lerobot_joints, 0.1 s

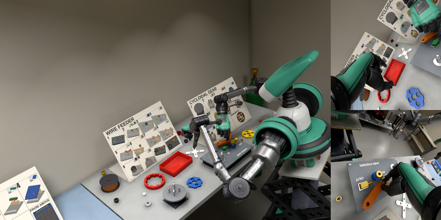R joints 97 26 -81 101 113 -75 -48, 390 55 95, 0 -5 -100, -52 85 -4, 0, tips 15 36 124, 16 55 126, 6 45 63, -10 43 56, -22 41 51. L joints 28 69 16 125 87 -85 -8, 454 305 206, 17 5 -98, -76 64 -10, 33, tips 15 -14 124, 15 -79 126, 7 -44 74, -10 -41 66, -21 -39 59. Torso joints 180. Base. Camera -353 1464 1169, 56 -68 -48, -81 -58 -12
{"right_j1.pos": 97.1, "right_j2.pos": 26.0, "right_j3.pos": -81.0, "right_j4.pos": 101.4, "right_j5.pos": 113.2, "right_j6.pos": -74.8, "right_j7.pos": -47.9, "right_grip.pos": 0, "right_thumb_x.pos": 15.1, "right_thumb_y.pos": 35.9, "right_thumb_z.pos": 123.9, "right_index_x.pos": 16.1, "right_index_y.pos": 55.2, "right_index_z.pos": 125.8, "right_middle_x.pos": 6.4, "right_middle_y.pos": 44.9, "right_middle_z.pos": 62.6, "right_ring_x.pos": -10.1, "right_ring_y.pos": 43.3, "right_ring_z.pos": 55.6, "right_little_x.pos": -21.8, "right_little_y.pos": 41.4, "right_little_z.pos": 51.2, "left_j1.pos": 28.4, "left_j2.pos": 68.5, "left_j3.pos": 16.1, "left_j4.pos": 124.6, "left_j5.pos": 87.3, "left_j6.pos": -85.5, "left_j7.pos": -8.5, "left_grip.pos": 34, "left_thumb_x.pos": 14.7, "left_thumb_y.pos": -13.7, "left_thumb_z.pos": 124.1, "left_index_x.pos": 14.7, "left_index_y.pos": -79.4, "left_index_z.pos": 125.8, "left_middle_x.pos": 6.6, "left_middle_y.pos": -43.6, "left_middle_z.pos": 73.8, "left_ring_x.pos": -9.8, "left_ring_y.pos": -40.5, "left_ring_z.pos": 65.7, "left_little_x.pos": -21.0, "left_little_y.pos": -38.7, "left_little_z.pos": 59.3, "t1.pos": 179.6, "forward.pos": 0.0, "left.pos": 0.0, "turn_left.pos": 0.0}

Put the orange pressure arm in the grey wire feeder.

{"right_j1.pos": 97.1, "right_j2.pos": 26.1, "right_j3.pos": -80.9, "right_j4.pos": 101.8, "right_j5.pos": 113.3, "right_j6.pos": -74.8, "right_j7.pos": -47.7, "right_grip.pos": 0, "right_thumb_x.pos": 16.0, "right_thumb_y.pos": 48.7, "right_thumb_z.pos": 119.5, "right_index_x.pos": 18.1, "right_index_y.pos": 42.4, "right_index_z.pos": 121.2, "right_middle_x.pos": 6.4, "right_middle_y.pos": 44.8, "right_middle_z.pos": 62.4, "right_ring_x.pos": -10.3, "right_ring_y.pos": 43.6, "right_ring_z.pos": 55.3, "right_little_x.pos": -21.4, "right_little_y.pos": 41.3, "right_little_z.pos": 51.3, "left_j1.pos": 28.4, "left_j2.pos": 68.5, "left_j3.pos": 16.1, "left_j4.pos": 124.6, "left_j5.pos": 87.3, "left_j6.pos": -85.5, "left_j7.pos": -8.5, "left_grip.pos": 35, "left_thumb_x.pos": 14.7, "left_thumb_y.pos": -13.4, "left_thumb_z.pos": 124.9, "left_index_x.pos": 14.8, "left_index_y.pos": -79.6, "left_index_z.pos": 125.8, "left_middle_x.pos": 6.6, "left_middle_y.pos": -44.2, "left_middle_z.pos": 73.1, "left_ring_x.pos": -9.9, "left_ring_y.pos": -40.6, "left_ring_z.pos": 65.8, "left_little_x.pos": -20.7, "left_little_y.pos": -38.6, "left_little_z.pos": 59.3, "t1.pos": 179.6, "forward.pos": -0.1, "left.pos": 0.0, "turn_left.pos": 0.0}
